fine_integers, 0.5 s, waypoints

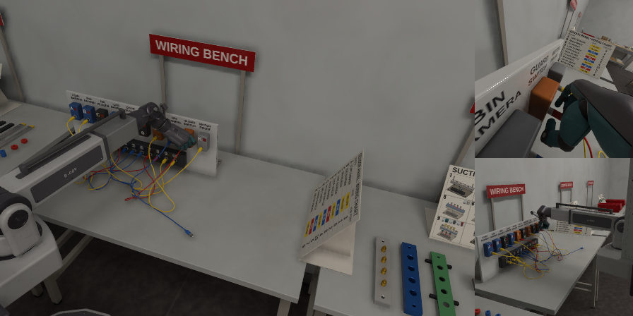R 773 -27 169, 34 11 -94, 29 -96 0, 10, tips 18 27 104, 18 69 105, 6 36 83, -8 31 73, -19 31 67. Base. Camera -184 -915 1047, 68 44 -58, 57 -82 6
77262,-2728,16926,-30042,-4508,-5478,1019,1765,2709,10443,1754,6887,10527,614,3570,8344,-836,3057,7310,-1860,3121,6731,0,0,0

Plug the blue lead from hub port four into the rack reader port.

76075,-3108,17629,-30028,-4534,-5458,1044,1762,2718,10443,1747,6837,10520,624,3640,8722,-858,3124,7719,-1829,3191,6965,-27,4,-3
